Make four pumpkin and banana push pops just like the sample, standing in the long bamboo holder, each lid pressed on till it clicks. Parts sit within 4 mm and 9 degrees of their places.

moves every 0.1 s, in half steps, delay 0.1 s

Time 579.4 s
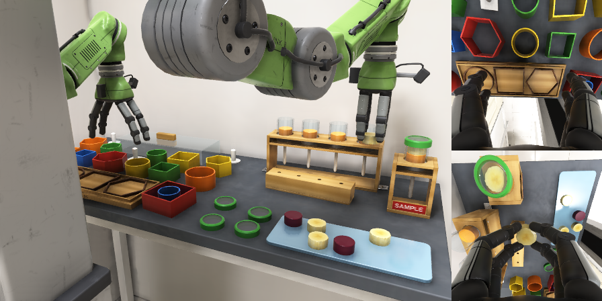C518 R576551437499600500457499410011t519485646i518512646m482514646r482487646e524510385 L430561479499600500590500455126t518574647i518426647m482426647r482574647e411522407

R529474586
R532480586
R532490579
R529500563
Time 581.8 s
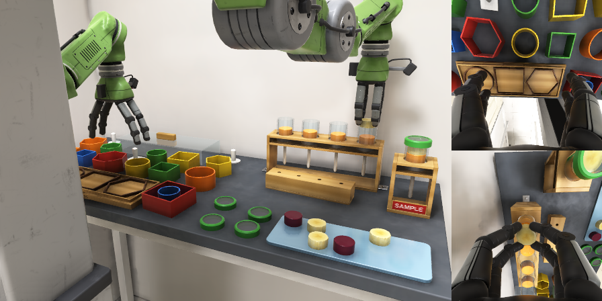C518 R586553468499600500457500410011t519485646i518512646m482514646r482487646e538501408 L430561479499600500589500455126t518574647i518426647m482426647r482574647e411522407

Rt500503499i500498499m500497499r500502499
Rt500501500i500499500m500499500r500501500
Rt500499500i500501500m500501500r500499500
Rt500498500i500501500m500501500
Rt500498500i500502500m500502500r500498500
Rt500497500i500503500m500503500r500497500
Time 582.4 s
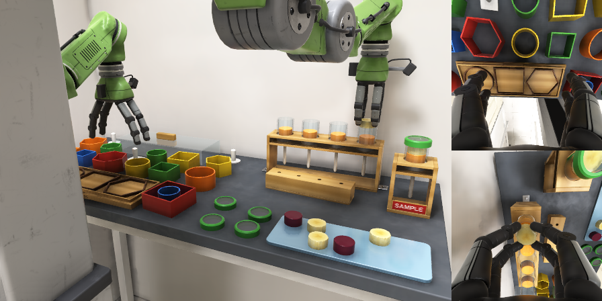C518 R586553468499600500457500410014t519483646i518514647m482515646r482486646e538501408 L430561479499600500589500455126t518574647i518426647m482426647r482574647e411522407

Rt500494500i500508500m500507500r500493500
Rt499492500i500511500m500509500r500490500
Rt499494500i500509500
hold
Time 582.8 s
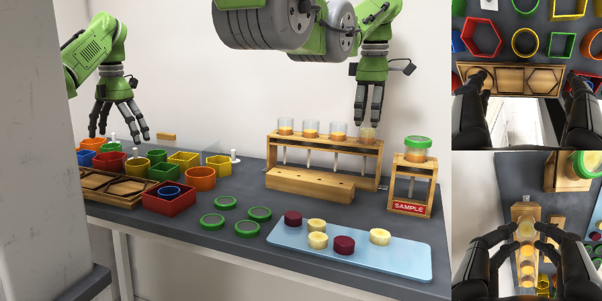C518 R586553468499600500457500410029t519477646i518522647m482522646r482478646e538501408 L430561479499600500589500455126t518574647i518426647m482426647r482574647e411522407

hold
hold
hold
R498490499
R497482495
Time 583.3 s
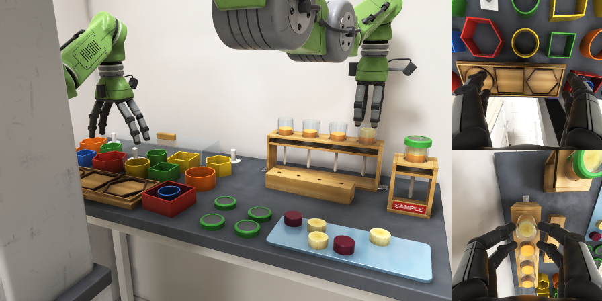C518 R586553468499600500457500410034t518475646i518525647m482525646r482475646e538501408 L430561479499600500589500455126t518574647i518426647m482426647r482574647e411522407

R492478481
R487482462
R477490441
R470500425
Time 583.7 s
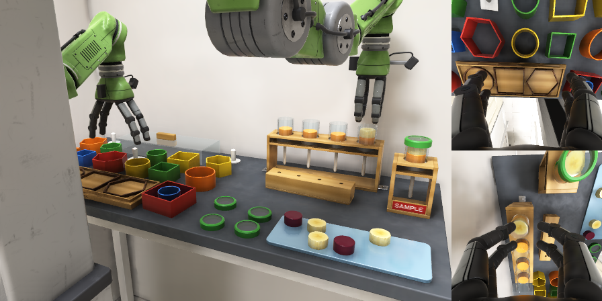C518 R584549463499600501457501410035t518475646i518525647m482525646r482475646e537502405 L430561479499600500589500455126t518574647i518426647m482426647r482574647e411522407

R470512413
R472520407
R476528407
R481536414t500502500i500498500m500498500r500502500
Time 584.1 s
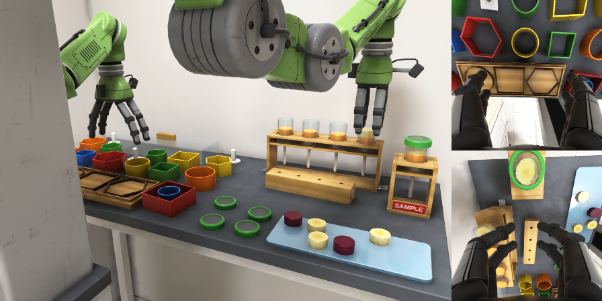C518 R578552444500600502457501410035t518475646i518525647m482525646r482475646e528510391 L430561479499600500589500455126t518574647i518426647m482426647r482574647e411522407

R483542415t500503499i500495499m500496499r500504499
R484544414t500502500i500498500m500499500r500501500
R485544412t500502499i500496499m500497499r500503499
R482544412t500504499i500494498m500495499r500505499
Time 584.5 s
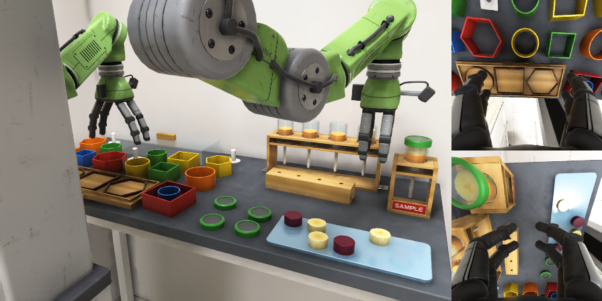C518 R575561425499600501457501410029t518477646i518522646m482523646r482477646e520517377 L430561479499600500589500455126t518574647i518426647m482426647r482574647e411522407

R482544412t500500501i500501501m500500501r500500501
R484544416i500503501m500502501
R484548426
R486554440t500499500
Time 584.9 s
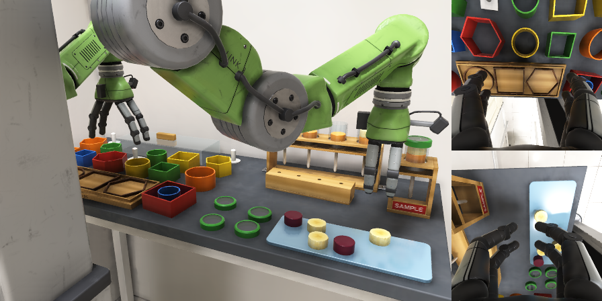C518 R571571406499600501457501410029t518478647i518522646m482522646r482478647e510523365 L430561479500600500589500455126t518574647i518426647m482426647r482574647e411522407

R491556460
R497550478
R499536492
R498522499
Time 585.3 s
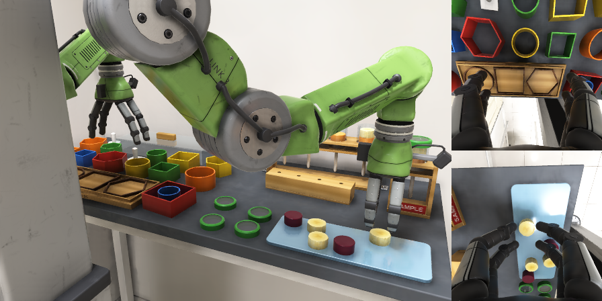C518 R570582399499600500457500410030t518477647i518523647m482523646r482477647e504527361 L430561479499600500589500455126t518574647i518426647m482426647r482574647e411522408

R498510499
hold
hold
R497502498t500502500i500498500m500498500r500501500
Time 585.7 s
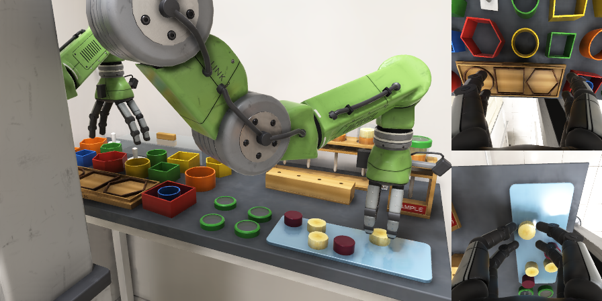C518 R570585399499600500457500410030t518477647i518523647m482523646r482477647e504528360 L430561479499600500589500455126t518574647i518426647m482426647r482574647e411522408

R498506499t500503499i500495499m500496499r500505499
R498510499t500502500i500498500m500499500r500501500
R500512497t500503499i500496499m500497499r500504499
R500514497t500500501i500501500m500501500r500499500
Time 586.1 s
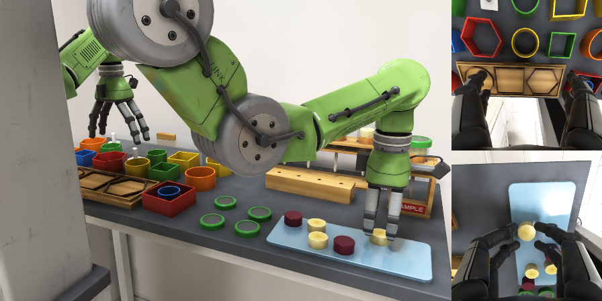C518 R570587399499600500457500410025t518479646i518520646m482521646r482480646e503529360 L430561479499600500589500455126t518574647i518426647m482426647r482574647e411522408

R498512499
R498510499m500501501
R498506499t500499500
hold
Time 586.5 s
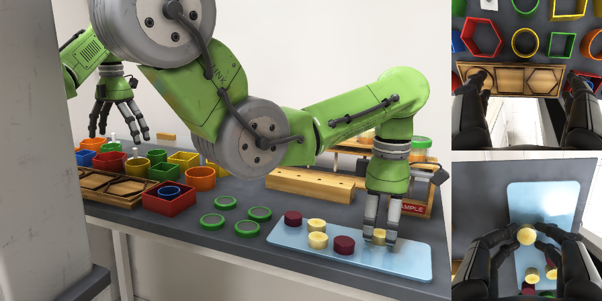C518 R570589399499600500457500410026t518479647i518521646m482521646r482479646e503530360 L430561479499600500589500455126t518574647i518426647m482426647r482574647e411522408

hold
Rt500504500i500498500m500497500r500502500
Rt500505500i500496500m500495500r500504500
Rt500505500m500495500
Rt500506500i500496500m500495500r500504500
